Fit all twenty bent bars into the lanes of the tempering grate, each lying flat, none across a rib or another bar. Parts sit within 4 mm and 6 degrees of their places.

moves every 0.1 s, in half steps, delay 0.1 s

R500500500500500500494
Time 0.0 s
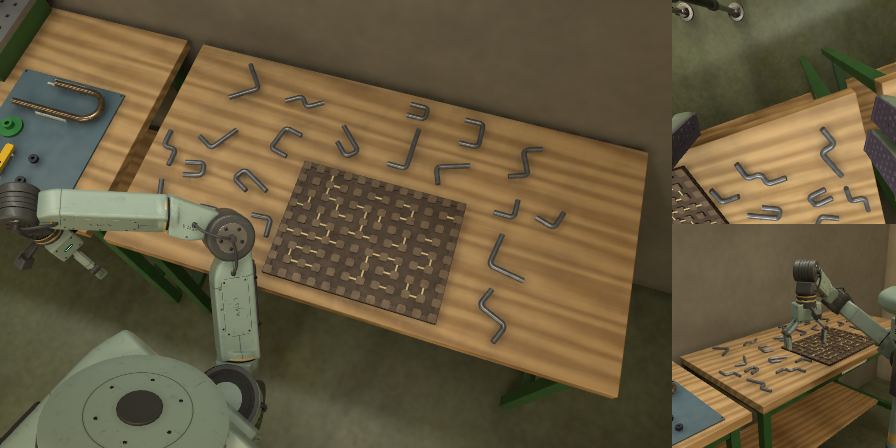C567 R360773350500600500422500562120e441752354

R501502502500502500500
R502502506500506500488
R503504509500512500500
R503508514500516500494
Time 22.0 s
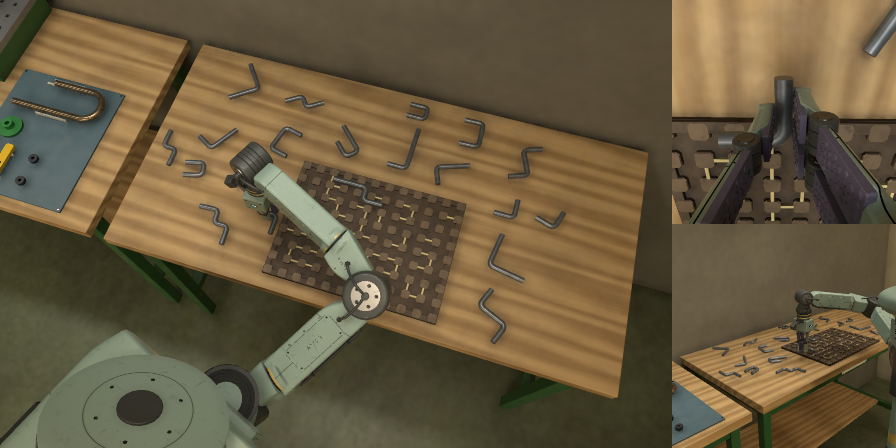C567 R451815394500600500531500595013e511772328

R577498459498536501500
R579500459499538498500e536506431
R582500455499538498500
R580500456498536501500
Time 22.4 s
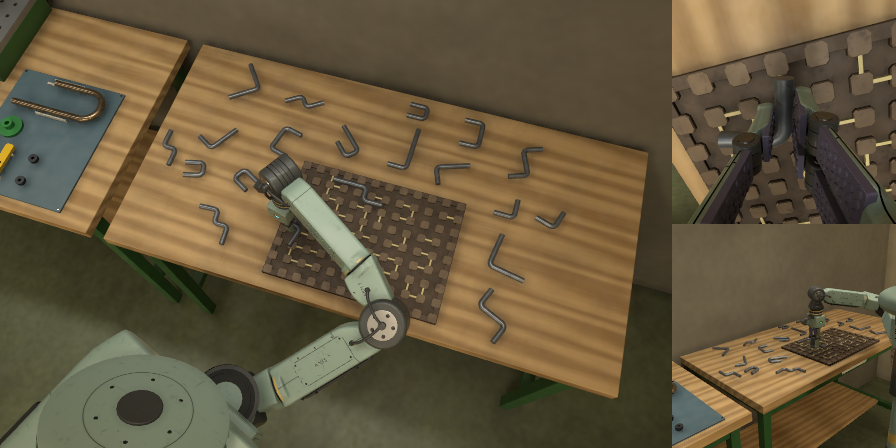C567 R468814385500600501556499583013e519772313

R580496456498538501500
R576494457499538498500
R581496458499540498500
R583498457500538500500
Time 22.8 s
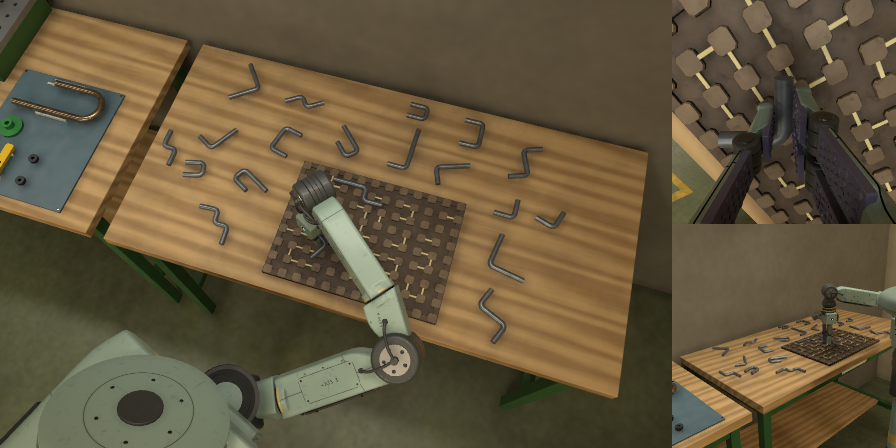C567 R485813376500600500577500564013e525773297

R585500457498538501500
R584502455497538499500
R585500457499538498500
R583498457500538500500
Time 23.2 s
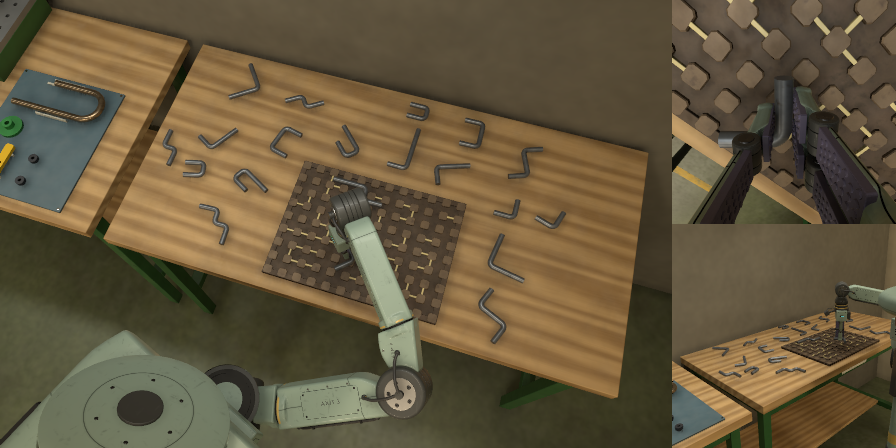C567 R506814365500600500593500536013e527773278

R584500455500538500500
R584504455499538498500
R582502455499538498500
R580500456500538500500
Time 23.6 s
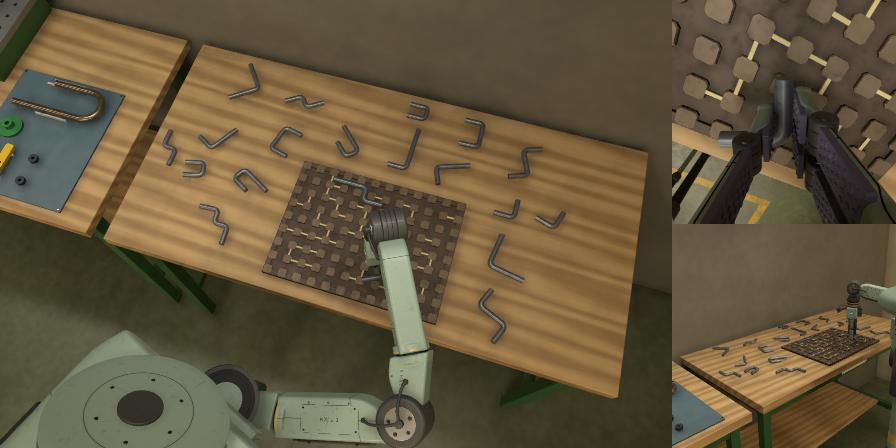C567 R524814355500600500600500507013e526774266

R579500459500536500500
R576502462499534498500
R563506466499530498500
R550510473500522500500
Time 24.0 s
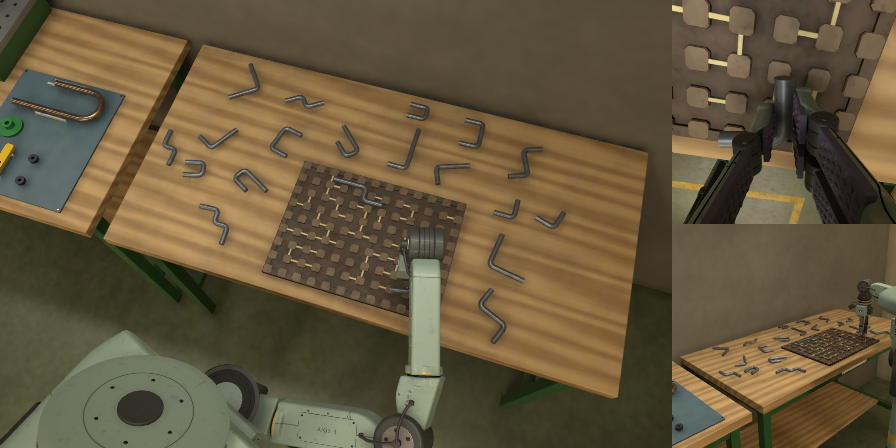C567 R539814347500600500599500483013e525774261

R538516481500516500500
R524518490500510500500
R511512494499506498500
hold
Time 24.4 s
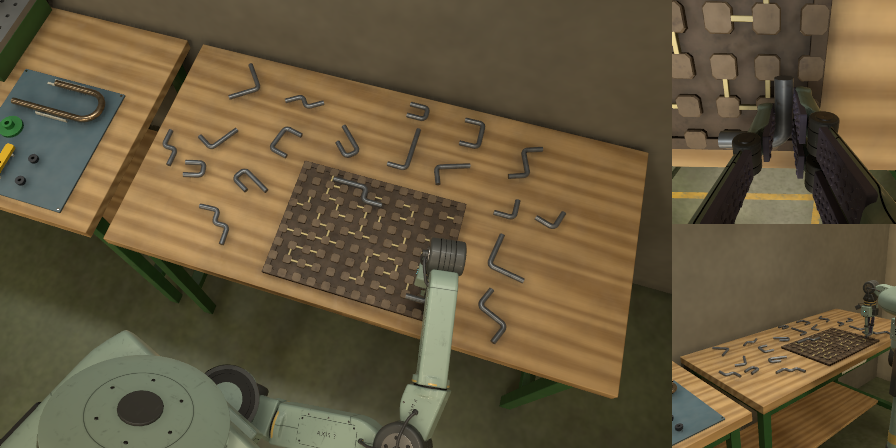C567 R548817343500600500596501471013e525776258

hold
hold
R500500500
R500504500
R499508498
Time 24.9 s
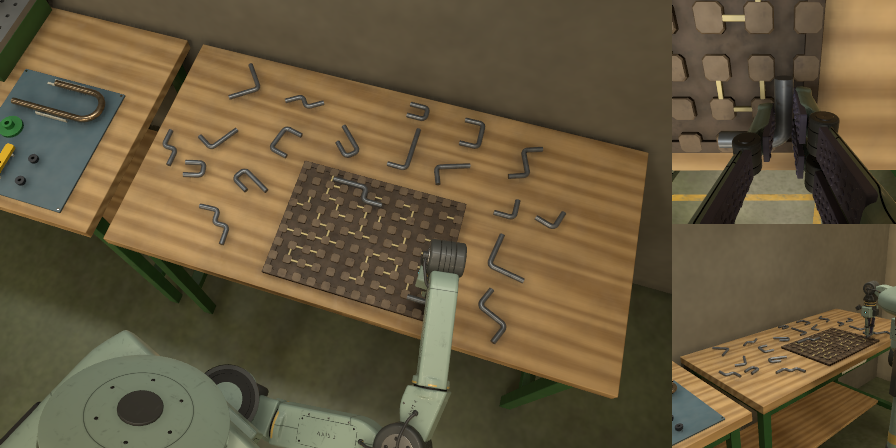C567 R548818343500600500595500470013e525776257

R499508496
R499508496
R499508496
R499508498
